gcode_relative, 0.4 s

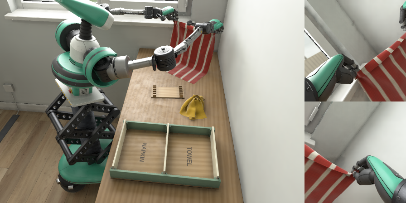R 802 -226 286, 53 16 -83, 80 23 56, 0, tips 16 53 120, 24 58 126, 3 52 124, -12 51 122, -27 53 110. L 709 45 290, 60 1 -80, -80 -2 -60, 0, tips 12 -53 119, 24 -54 125, 3 -60 126, -13 -52 122, -28 -53 109. Base. Camera -324 -1186 975, 43 62 -66, 82 -57 0

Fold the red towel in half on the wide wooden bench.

T1 G91 G1 X8.5 Y4.7 Z-38.4 A0.2 B-0.5 C0.1 S0.0
T2 G91 G1 X8.6 Y2.9 Z-39.2 A-0.1 B-2.9 C1.7 S0.0
